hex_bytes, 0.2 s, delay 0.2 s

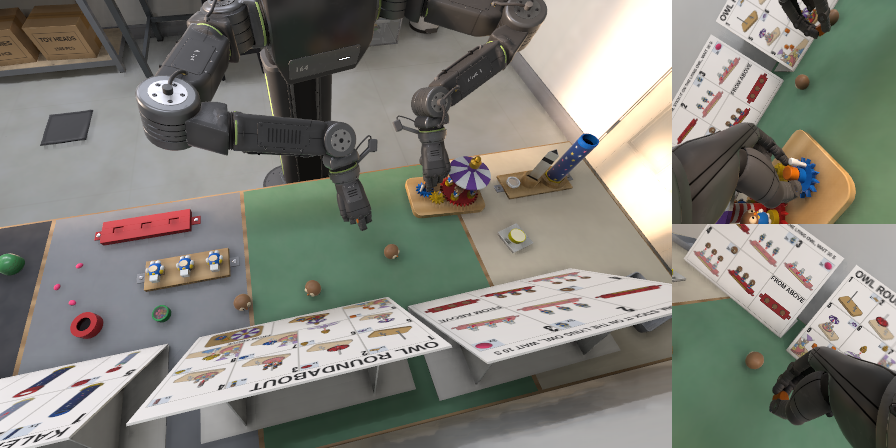R 75 643 382, 14 99 5, 31 0 -95, 7, tips 12 28 105, 19 45 104, 5 50 105, -8 36 47, -19 35 42. L 255 671 509, 19 98 0, -5 1 100, 13, tips 13 -22 104, 13 -57 105, 6 -37 56, -9 -34 51, -18 -34 45. Base. Camera 726, 2 87 50, 100 -3 0

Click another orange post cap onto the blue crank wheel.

800800800800800800FFF8008008008008008008008008008008008008008008007F180D7B4800800800D5D8008008008008008007F48018137F67FF80F80C80380C800800800
